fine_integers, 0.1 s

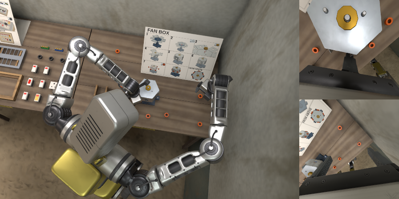R 561 -233 242, 0 0 -100, -9 -100 0, 110. L 377 72 94, 8 -6 -100, -52 -86 1, 0. Base. Camera 54 -214 1353, 28 17 -95, 61 -79 4
56065,-23256,24162,-31379,1348,7,11000,37700,7165,9427,29913,-8334,1405,0,0,0,0

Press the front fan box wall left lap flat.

56101,-23256,24131,-31380,1344,16,11000,39456,6638,9526,29877,-8373,1555,0,-37,20,6
